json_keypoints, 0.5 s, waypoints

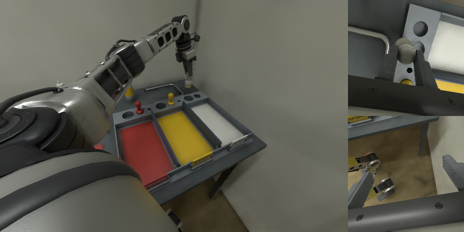R 379 -172 1054, 20 51 -84, 93 -36 0, 110. L 615 412 991, 25 -11 -96, -38 -93 1, 26. Base. Head 42 42. Camera 102 56 1238, 55 50 -67, 67 -74 0
{"right": {"points": [354.9, -233.0, 1154.5, 318.4, -148.2, 1054.0, 439.5, -195.6, 1054.1]}, "left": {"points": [584.3, 425.1, 1106.2, 605.9, 390.4, 991.0, 623.2, 433.2, 990.6]}, "base": [0.0, 0.0, 0.000], "head": [0.733, 0.733]}

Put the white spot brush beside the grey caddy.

{"right": {"points": [354.9, -233.2, 1154.4, 318.3, -148.3, 1054.0, 439.4, -195.6, 1054.0]}, "left": {"points": [609.9, 372.0, 1068.4, 633.8, 342.1, 953.2, 647.5, 376.0, 953.0]}, "base": [-0.1, 0.0, 0.000]}
